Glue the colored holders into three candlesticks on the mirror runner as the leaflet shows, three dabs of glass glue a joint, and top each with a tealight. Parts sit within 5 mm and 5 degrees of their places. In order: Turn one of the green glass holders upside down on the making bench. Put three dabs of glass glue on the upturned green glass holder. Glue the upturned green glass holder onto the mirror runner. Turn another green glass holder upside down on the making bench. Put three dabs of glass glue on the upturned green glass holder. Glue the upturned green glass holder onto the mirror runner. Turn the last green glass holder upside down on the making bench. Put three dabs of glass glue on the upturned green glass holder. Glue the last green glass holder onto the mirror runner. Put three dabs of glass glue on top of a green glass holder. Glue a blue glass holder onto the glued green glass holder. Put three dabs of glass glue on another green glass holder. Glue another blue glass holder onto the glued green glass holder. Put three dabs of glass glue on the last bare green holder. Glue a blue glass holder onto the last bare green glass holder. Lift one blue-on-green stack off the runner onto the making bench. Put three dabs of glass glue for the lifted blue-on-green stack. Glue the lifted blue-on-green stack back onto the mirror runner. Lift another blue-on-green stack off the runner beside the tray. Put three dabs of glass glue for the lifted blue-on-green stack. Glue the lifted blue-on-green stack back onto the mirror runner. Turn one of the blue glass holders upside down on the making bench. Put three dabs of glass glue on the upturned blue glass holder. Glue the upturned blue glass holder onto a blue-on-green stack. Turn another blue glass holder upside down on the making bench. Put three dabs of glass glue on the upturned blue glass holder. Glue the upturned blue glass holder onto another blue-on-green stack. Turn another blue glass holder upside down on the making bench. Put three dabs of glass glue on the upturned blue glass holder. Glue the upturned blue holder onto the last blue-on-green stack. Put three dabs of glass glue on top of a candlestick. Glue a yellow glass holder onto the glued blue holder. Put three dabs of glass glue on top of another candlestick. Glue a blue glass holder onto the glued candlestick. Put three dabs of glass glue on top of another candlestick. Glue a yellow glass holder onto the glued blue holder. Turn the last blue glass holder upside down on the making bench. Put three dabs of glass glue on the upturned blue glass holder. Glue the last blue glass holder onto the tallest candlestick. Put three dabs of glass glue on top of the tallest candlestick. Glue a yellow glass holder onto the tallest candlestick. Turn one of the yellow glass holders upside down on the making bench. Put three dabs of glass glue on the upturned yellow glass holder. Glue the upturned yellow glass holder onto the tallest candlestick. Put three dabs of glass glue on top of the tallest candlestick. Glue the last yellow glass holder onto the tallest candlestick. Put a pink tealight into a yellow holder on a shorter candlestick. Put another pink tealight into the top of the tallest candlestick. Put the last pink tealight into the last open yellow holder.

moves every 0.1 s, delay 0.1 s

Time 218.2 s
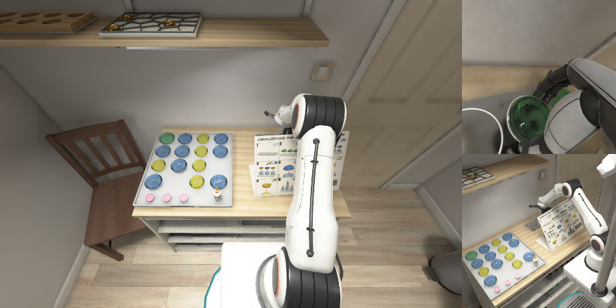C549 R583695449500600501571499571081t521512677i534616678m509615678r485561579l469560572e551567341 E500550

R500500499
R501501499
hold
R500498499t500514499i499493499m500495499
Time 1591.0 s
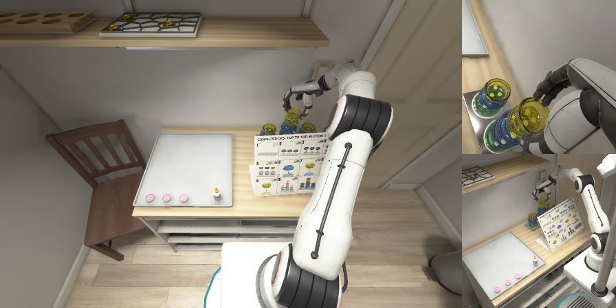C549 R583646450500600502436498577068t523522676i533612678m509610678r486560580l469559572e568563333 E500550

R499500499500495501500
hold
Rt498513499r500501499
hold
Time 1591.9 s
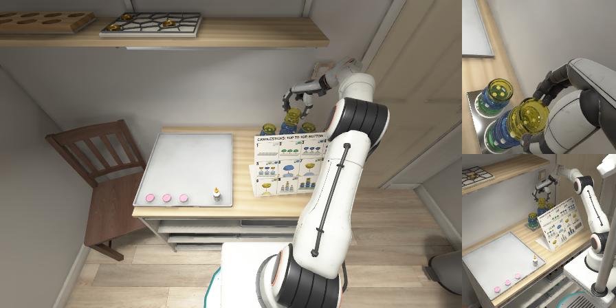C549 R583646450499600501432498573068t522521677i534611678m509610678r486561579l469559572e569566335 E500550

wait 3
R500501499500499499500
R500502499500497499500
R499502499500496500500
R499502499500496500500
hold
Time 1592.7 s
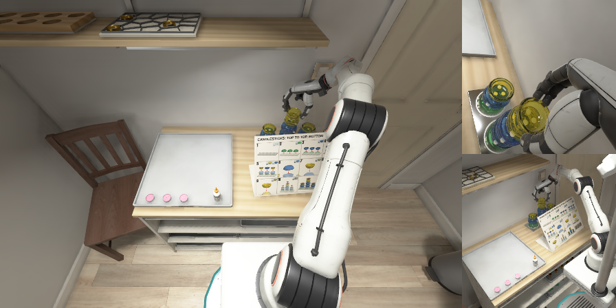C549 R583646450499600501429499571068t522521677i533611678m509610678r486561579l469559572e569567335 E500550

hold
Rt498513499i500494500
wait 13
Rt497513498
hold
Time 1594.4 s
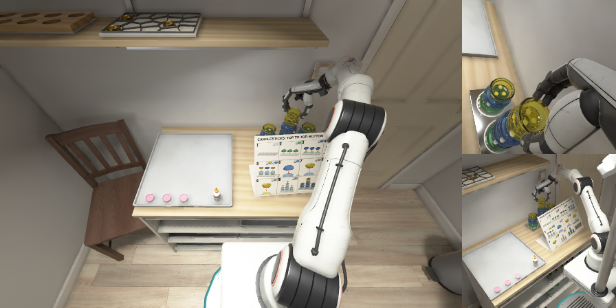C549 R583646450500600501428499570068t522521677i534611678m509610678r486561579l469559572e569568336 E500550

hold
R500502499500500500500t498511499i499495499m501496499
R500502499500501500500t499509499i499496499
R500501499t499508499m500497499
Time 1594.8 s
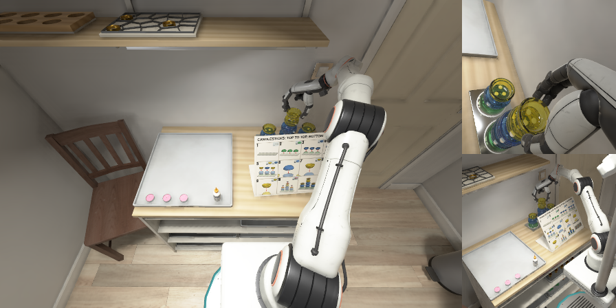C549 R583646450499600501428499570068t520521676i534611678m509610678r486561579l469559572e569568336 E500550

R500500499500501500500t500507500i500497500
Rr500500501
Rt500506500m500497500l501500501
Ri499497500l501499501
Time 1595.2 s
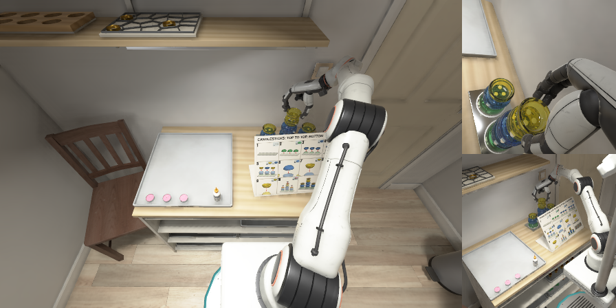C549 R583646450499600501429499571069t520521677i534612678m509611677r486561580l469559572e569567336 E500550

Rt501506500r500500501l501499502
Rr500499502
hold
hold
R500499499
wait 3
R500499499
Rt502506500l500500501
hold
hold
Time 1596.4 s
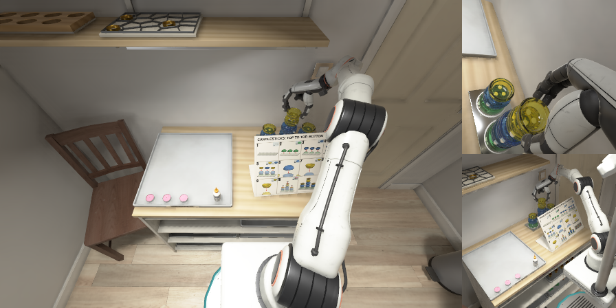C549 R583646450499600501429499571069t520521677i534612678m509611678r486560582l469558575e569567335 E500550

Rt501504500i499498500m500498500
R499500499t500501500i500499500m500499500
R500501499t500499500i500501500m500501500
Rt500499500i500501500m500502500
Rt500498500i500502500m500502500
Rt500497500i500503500m500503500
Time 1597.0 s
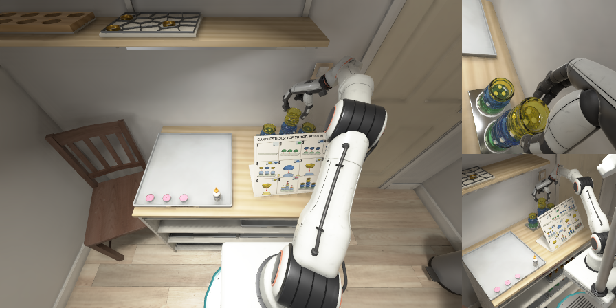C549 R583646450499600501429499571072t521520677i534613678m509613678r486560583l469558575e569567335 E500550

Rt500494500i500506500m500506500r500499502l500499502
Rt501494500i500506500m500507500r500500504l501497504
Rr500500505l501498504
Rr500500505l501498504
Rl501499503
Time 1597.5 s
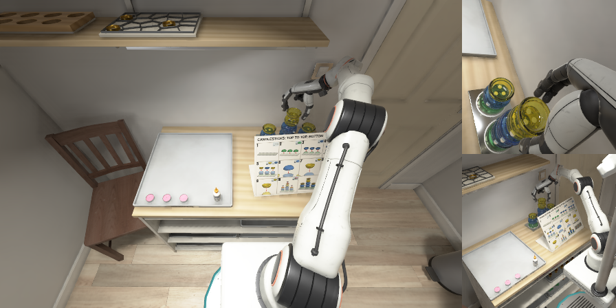C549 R583646450499600501429499571085t521513677i534620678m509620678r486559587l469556579e569567335 E500550

Rr500500503
Rr500500503l500500502
Rl500500502
Rr500499502
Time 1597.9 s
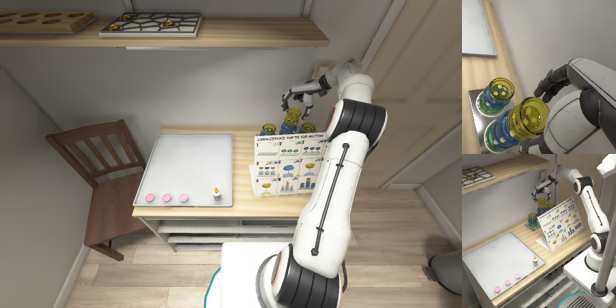C549 R583646450499600501429499571086t521513677i534620678m509620678r486559592l470555583e569567335 E500550

Rl500501502
Rr500499501
Rr500499501
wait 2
R499496499
R499494499
R499489498
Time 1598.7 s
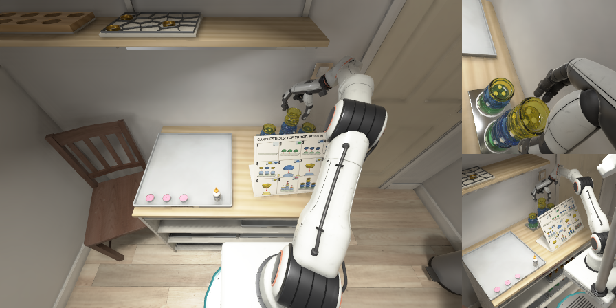C549 R583646450499600501429499571086t521512677i534620678m509620678r486557594l470556585e569567335 E500550

R499486498
R499484499
R499486499
R500490499
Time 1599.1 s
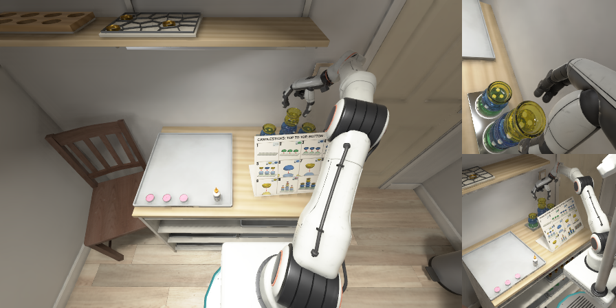C549 R583640450499600501429499571086t521512677i534620678m509620678r486557594l470556585e569566335 E500550

R500494499
R500497499
hold
hold
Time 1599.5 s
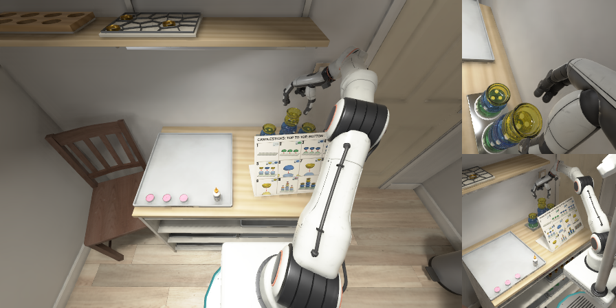C549 R583638450499600501429499571086t521512677i534620678m509620678r486557594l470556585e569566335 E500550

hold
R500499495500501500500t500504500i500495500m500494500
R500499491500503500500t500510500i500489500m500489500
R501498485500506500500t500510500i500488500m500488500
R502498481500509500500t500510500i500488500m500488500
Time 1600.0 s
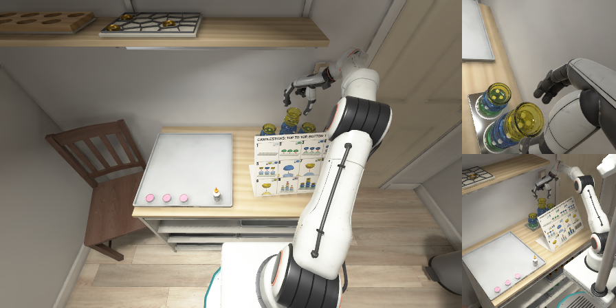C549 R583638448499600501431499572077t521517677i534615678m509615678r486557594l470556585e568563333 E500550

R502498478500511500500t500510500i500495500m500495500
R502499479500511499500t500499500i500499500m500499500
R502499481500512499500t500503499i500497499m500497499r500500498l501500498
R500498483500513500500i500497500m500498500r499500500l501500500
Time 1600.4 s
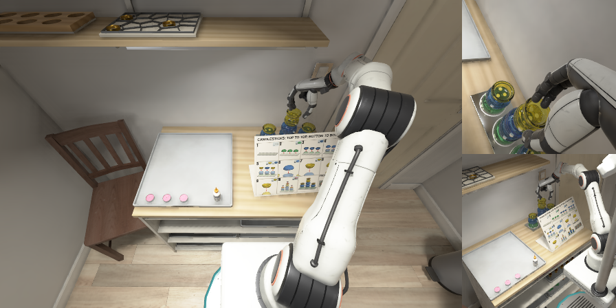C549 R584638440500600501443499582056t522527677i534605678m509605678r486557594l470556585e565552323 E500550

R499498485500513500500i500499500m500499500l500500499
R499499487500513500500t500505500i500498500m500498500r500501497l500500497
R499499488499513500500t500500501i500499500m500499500r500500501l500499500
R498499487499513499500t500503500i500498500m500497500r500500499l500500499
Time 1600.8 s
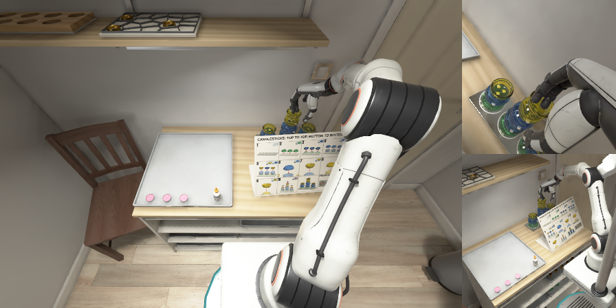C549 R584638434499600501461498592052t522530676i534603678m509603678r486557593l470556583e561544314 E500550

R495499488500514499500t500499500i500501500m500501500r500500502l500500502
R491499490500514499500r500500501
R486499493500515499500
R482500494500516499500
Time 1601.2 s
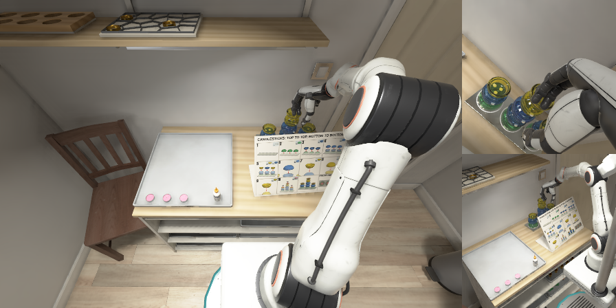C549 R582638430499600501481499598050t522530677i534602678m509602678r486557593l469555584e556538308 E500550

R479500495500516499500
R478500495500516499500
R477500496500515500500
R476500496500514500500
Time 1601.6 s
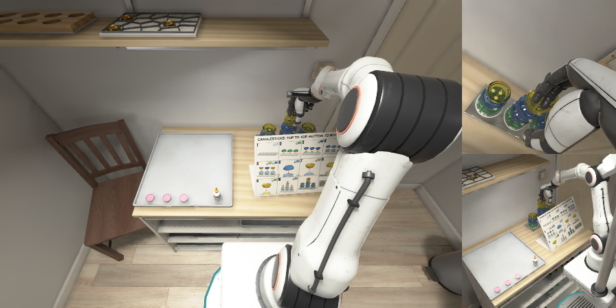C549 R574638428500600501506499600051t522530677i534603678m509603678r486557594l469555584e550535302 E500550

R471503497500513499500
R465505498500511499500
R458507498499509500500
R454509498499509500500
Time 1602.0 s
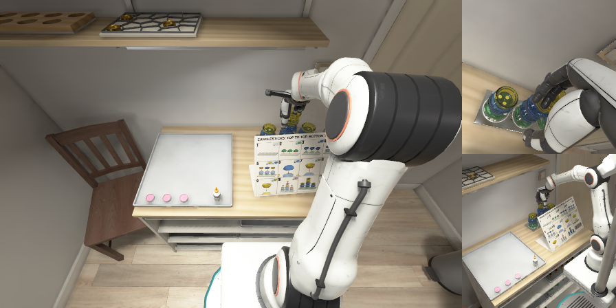C549 R561640427500600502526498597051t522530677i534603678m509603678r486557594l469555584e544533299 E500550

R451509498500508500500
R451509498500508500500
R451511494500509500500
R451512489500509500500
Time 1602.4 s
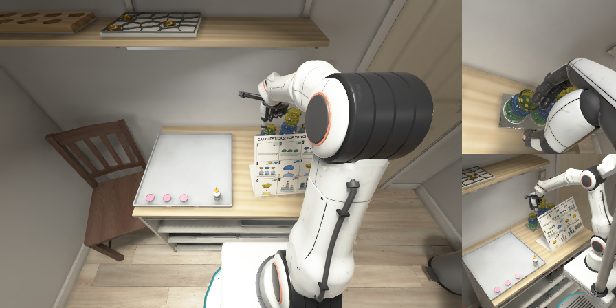C549 R541644426500600501538499592051t522530677i534603678m509603678r486557594l469555584e538534301 E500550

R451512484500510500500
R450512480500511500500
R451514479499511501500
R452514478499511501500
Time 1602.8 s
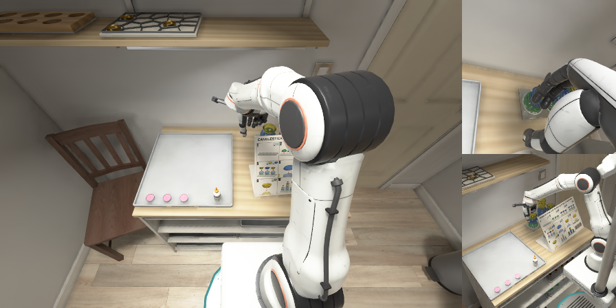C549 R519649420501600502552498585051t522530677i534603678m509603678r486557594l469555584e530535302 E500550

R454514476499510501500
R455514472499510501500
R458514469499510500500
R460515467499510500500
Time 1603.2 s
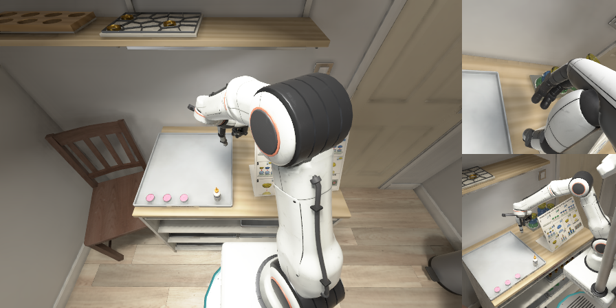C549 R498656410501600502566498575051t522530677i534603678m509603678r486557594l469555584e521537303 E500550

R462515465499510501500
R463515464498509501500
R462515463498509501500
R461515462499510501500
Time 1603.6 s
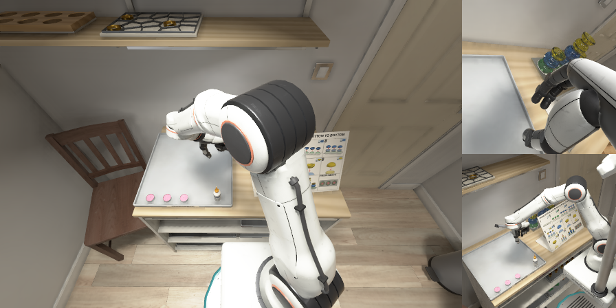C549 R481662395502600502576497565051t522530677i534603678m509603678r486557594l469555584e511540303 E500550

R461514462499510501500
R463514463498509501500
R465514463498508501500
R469514463498508501500
